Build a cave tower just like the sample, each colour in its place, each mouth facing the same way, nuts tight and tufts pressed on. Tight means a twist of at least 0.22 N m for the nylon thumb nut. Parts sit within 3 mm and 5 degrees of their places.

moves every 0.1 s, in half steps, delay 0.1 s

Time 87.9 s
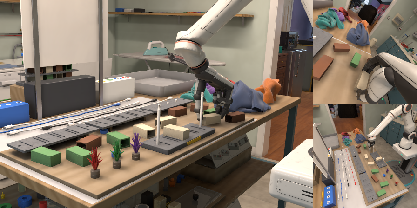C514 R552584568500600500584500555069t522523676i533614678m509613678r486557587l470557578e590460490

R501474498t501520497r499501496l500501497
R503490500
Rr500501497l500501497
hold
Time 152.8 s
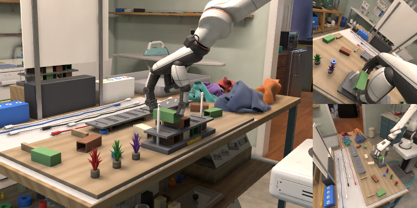C514 R511569504500600499419501559070t522522676i533613678m509613678r485560580l469559572e624450462

hold
hold
R500508500
R500518500
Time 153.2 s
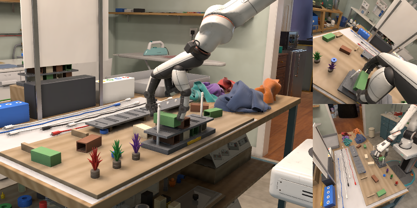C514 R511569505500600500420500559070t522522676i533613678m509613678r485560580l469559572e623450462

R500518500
R500512503t501515498i500492499m499492499
R502506501t500505500i500497500m500497500
Rt500499500i500501500m500501500
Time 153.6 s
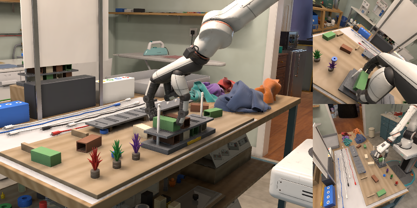C514 R511573505500600500420500559070t522522676i534613678m509613678r485560580l469559572e621450463

Rt500499500i500502500m500501500
Rt500499500i500502500m500502500
Rt500498500i500502500m500502500
Rt500494500i500505500m500505500r500499502l500499502
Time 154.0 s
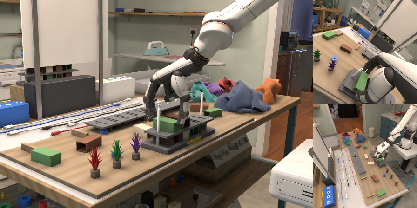C514 R511573505500600500420500559075t521520677i534615678m509615678r485560580l469559572e621450463

Rt500491500i500507500m500507500r501496504
Rt500493500i500505500m500505500r500498508l501497507
Ri500502500r500499506l501499504
Rr500500504l501498507
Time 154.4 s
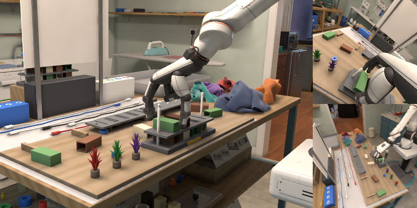C514 R511573505500600500420500559090t521511677i534622678m509622678r486557586l469557577e621450463

Rr500500503l501499506
Rr500500503l501498504
Rr500500503l501500502
Rr500500503
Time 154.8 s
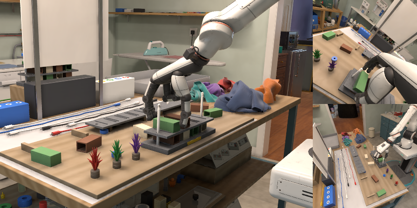C514 R511573505500600500420500559090t521511677i534622678m509622678r486557591l470555583e621450463

Rr500500503l500500501
hold
R502500501
hold
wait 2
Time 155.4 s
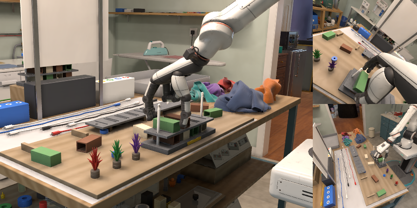C514 R511573505500600500420500559090t521511677i534622678m509622678r486557594l469555585e621450463

R496474499500502500500
R490450497500508500500
R476442495500518500500
R463448493500526500500
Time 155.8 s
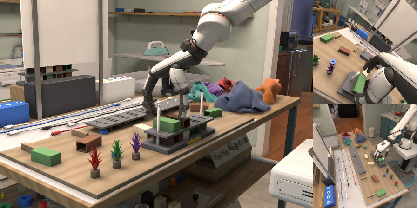C514 R508565504500600500424500565090t521511677i534622678m509622678r486557594l469555585e623450462

R453450493500532500500
R450456493500534500500
R449474492500536500500
R449496492500536500500
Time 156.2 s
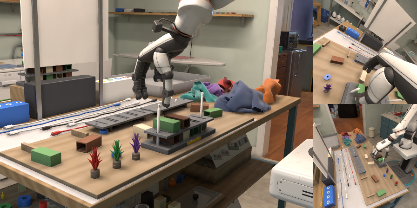C514 R497556503500600500443500582090t521511677i534622678m509622678r486557594l469555585e614450464

R449516495500534500500
R448528494500534500500
R449532492500536500500
R449532492500536500500
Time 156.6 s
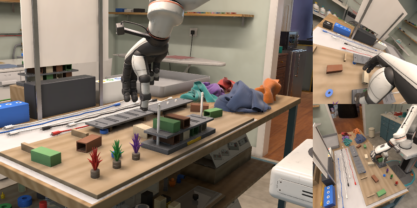C514 R485561501500600500468500595090t521511677i534622678m509622678r486557594l469555585e595454464

R449532492500536500500
R450532493500536500500
R450530493500536500500
R450530493500534500500
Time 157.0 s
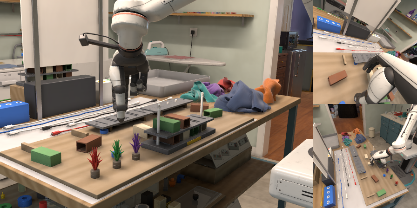C514 R474568499500600500496500600090t521511677i534622678m509622678r486557594l469555585e575463464

R450532493500534500500
R450532493500534503500
R450532493500536503500
R450530493499534502500
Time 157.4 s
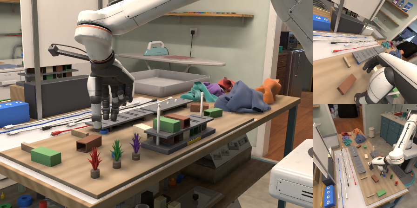C514 R462575498500600501524499597090t521511677i534622678m509622678r486557594l469555585e557478463

R456530495500530500500
R465526497500524500500
R482514497499514502500
hold
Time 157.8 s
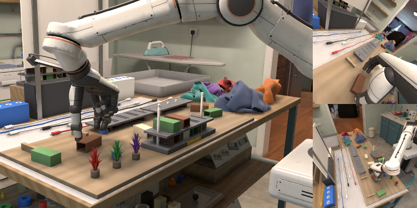C514 R454581496501600501542499591090t521511677i534622678m509622678r486557594l469555585e545493463

hold
hold
hold
R502498501
R503510500
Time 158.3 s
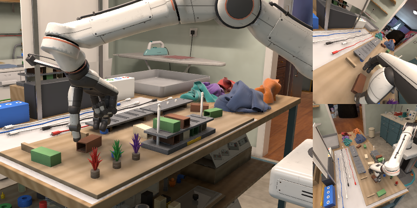C514 R454581496500600500542500591090t521511677i534622678m509622678r486557594l469555585e545493463

R504530498
R504538498500502500500
R503532500
R502518501
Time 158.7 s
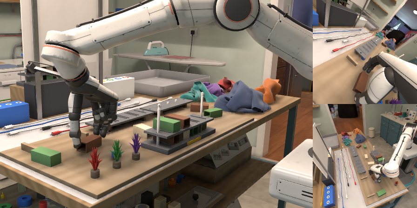C514 R454587496500600500543500590090t521511677i534622678m509622678r486557594l469555585e544495463

R503504500
R503498500
hold
Rt500506500i500494500m500494500
Rt500511500i500488500m500489500
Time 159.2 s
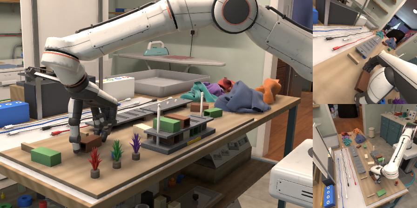C514 R454589496500600500542500591090t521511677i534622678m509622678r486557594l469555585e544496463

Rt500512500i500488500m500488500
Rt500510500i500495500m500495500
Rt500498500
Rt500502500i500498500m500498500r500500499l501500499
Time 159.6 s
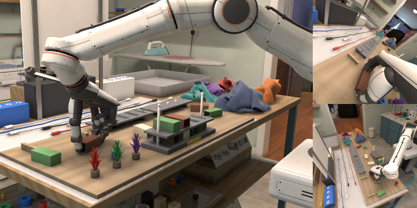C514 R454589496500600500542500591070t521520677i534611678m509612678r486557594l469555585e544496463

Rt501507499i499495500m500495499r500500496l501501496
Rt501512498i499494499m500494498
R503494500t501511499r500500496l501501496
R503486500t500512499i500492499m499492499r500500496l501501496
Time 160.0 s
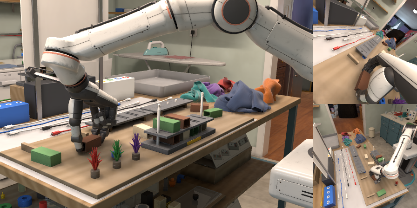C514 R454589496500600500543500591067t522522676i533610678m509610678r486557589l470556580e544496463

R502474501r500500496
R502462501r500501496l500501497
R503466500r500501496l500501497
R504484501
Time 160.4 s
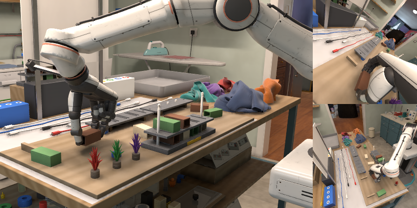C514 R454583496500600500543500591066t521522676i534609678m509609678r486558584l470558576e545493463

Rr499501496l500501497
hold
hold
R517488507500508500500r500502499l500501499
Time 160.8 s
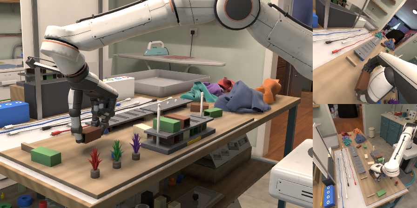C514 R454583496500600500542500591066t521522676i534609678m509609678r486558580l469559573e545494463

R535480516500520500500
R549474524499530502500
R557470527500536500500
R561470528498536499500
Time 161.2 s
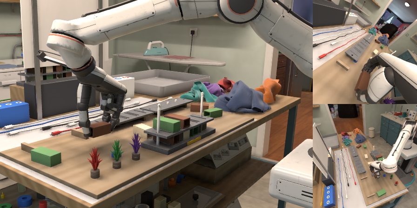C514 R463578501499600500560500580066t521522676i534609678m509609678r486560580l469560572e548489466

R565472530498538499500r499501499
R565474530500540497500
R565474530500540497500
R563474529500538497500
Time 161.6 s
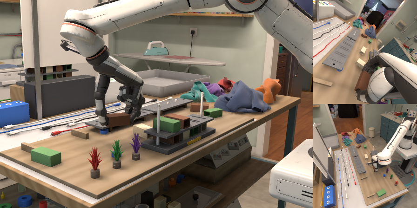C514 R477572507499600500581501559066t521522676i534609678m509609678r485561579l469560572e553483471

R563472529500538497500
R563474529500538497500
R563474532498540499500
R562480531498538499500
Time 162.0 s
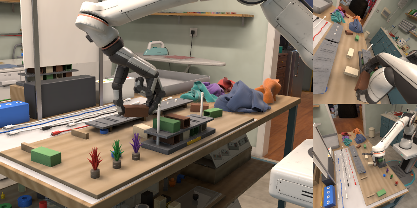C514 R490567514499600500594501533066t521522676i534609678m509609678r485561579l469560572e559477476

R565486530500538497500
R565492530500540497500
R563496529498538499500
R565498530498538499500
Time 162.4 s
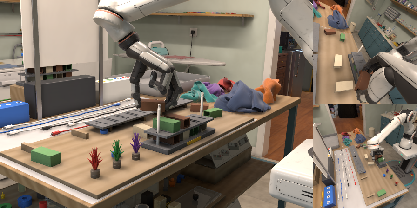C514 R503565521499600500600501504066t521522676i534609678m509609678r485561579l469560572e565473482

R565498530500538497500
R562500531500538497500
R562500531498538499500
R565506530498538499500
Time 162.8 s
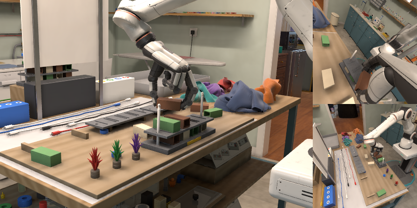C514 R517565527499600500597501475066t521522676i534609678m509609678r485561579l469560572e572470487

R563514529498538499500
R562520531498538499500
R560522530500536500500
R552518524500530500500
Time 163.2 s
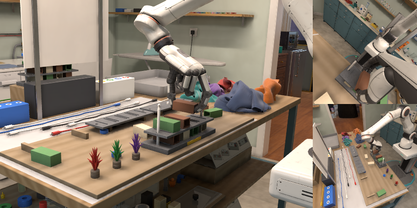C514 R530570534500600500585500448066t521522676i534609678m509609678r485561579l469560572e578467492

R538514516500522500500
R522508511500512500500
R512504504501506498500
R504500501
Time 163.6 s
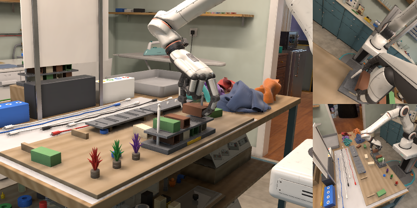C514 R535572537500600500579500438066t521522676i534609678m509609678r485561579l469560572e581467495

R503498500
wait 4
R502498497
hold
hold
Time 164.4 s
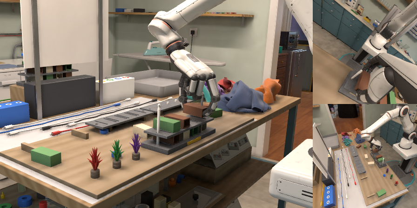C514 R536572536500600500579500438066t521522676i534609678m509609678r485561579l469560572e581467494

hold
R502504501499498502500
R502512501499496502500
R503514500
R501510498t500509499i499495499m501495498
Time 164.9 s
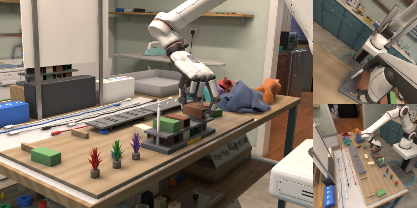C514 R535574537500600500580500440066t521522676i534609678m509609678r485561579l469560572e580467495

Rt500503500i500498500m500498500
R503500500t500499500i500501500m500501500
R503498500500500500500t500499500i500501500m499501500
Rt500498500i500502500m500502500
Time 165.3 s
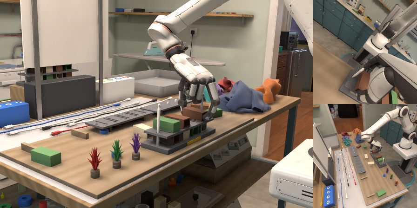C514 R535576536500600500580500440069t521521676i534610678m509610678r485561579l469560572e580468495

Rt500498500i500502500m500502500
Rt500495500i500506500m500506500r500499502l500499502
Rt500490500i500510500m500511500r501496504l500500504
Rt500492500r500498508l501498505
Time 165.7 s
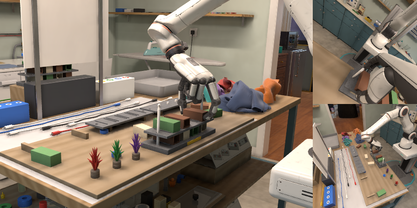C514 R535575536500600500580500440078t521516676i534615678m509615678r485560581l468559573e580468495

Rt500496500r500499506l502497508
Rr500500504
Rr500500503l500500502
Rr500500503l500500503
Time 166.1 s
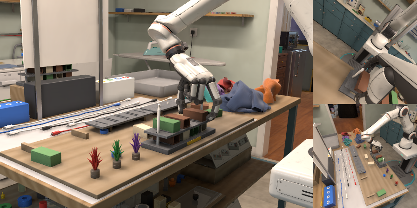C514 R535575536500600500580500440091t521510676i534621678m509623678r486557588l470556582e580468495

Rr500500503
Rm500500499r500500503
Rr500500503l501499501
hold
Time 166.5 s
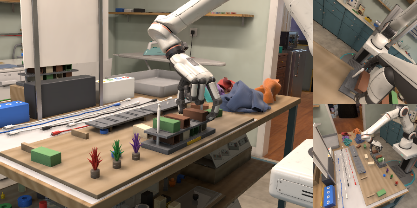C514 R535575536500600500580500440090t521510676i534621678m509623677r486557593l470556585e580468495

R503494500
R502472501500498500500
R499448502500496500500
R494442505500488500500
R488448509500480500500
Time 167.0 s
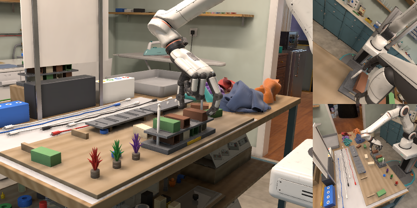C514 R535568537499600500581500442091t521510676i534622678m509623677r486557594l470555585e581466493

R482454514501470498500
R480454517501464498500
R479456519501464498500
R477458518501462498500
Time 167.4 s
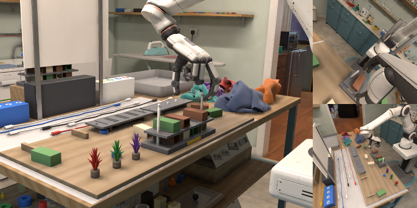C514 R531557541499600500593500463091t521510676i534622678m509623677r486557594l470555585e580466491

R477474518501462498500
R479488519501460498500
R479498519500462500500
R479504519502462501500
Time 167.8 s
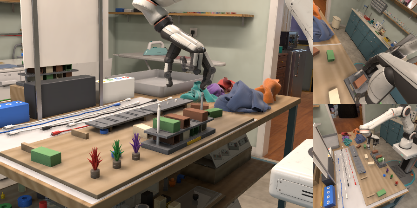C514 R526553545500600499600500491091t521510676i534622678m509623677r486557594l470555585e577467490

R477518521502462501500
R479532519502462501500
R479544519502462501500
R477550518502462501500
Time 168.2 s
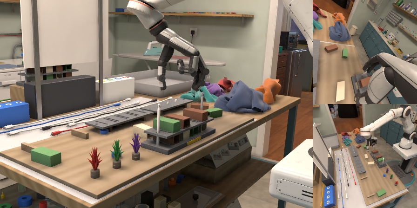C514 R520558549500600499598500521091t521510676i534622678m509623677r486557594l470555585e575468489

R479552519502462501500
R479552519503462502500
R479554519503462502500
R479554519502462501500
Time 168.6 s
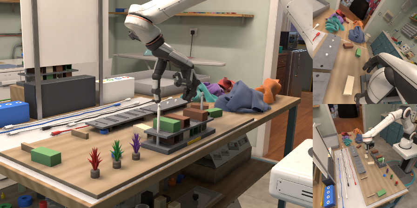C514 R515570554501600499588500548091t521510676i534622678m509623677r486557594l470555585e573469488

R480550517502466501500
R485542514502472504500
R492526507500484503500
hold
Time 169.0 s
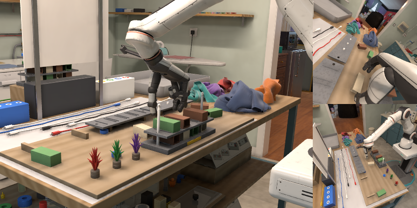C514 R511581557501600499574500567091t521510676i534622678m509623677r486557594l470555585e571471489

hold
R503498500502500501500
R504502501
R506522502
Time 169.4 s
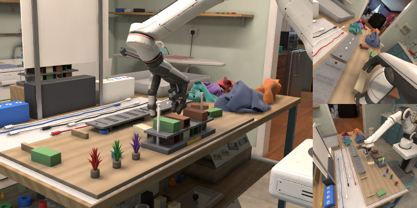C514 R510581557500600500573500568091t521510676i534622678m509623677r486557594l470555585e571470489

R508542503
R506540502
R503524500502498501500
R503510500
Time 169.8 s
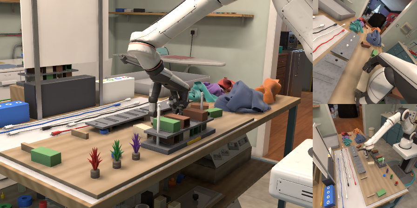C514 R511588558500600500573500568091t521510676i534622678m509623677r486557594l470555585e569472490

R503502500
hold
Rt500504500i500497500m500497500
Rt500509500i500491500m500492500
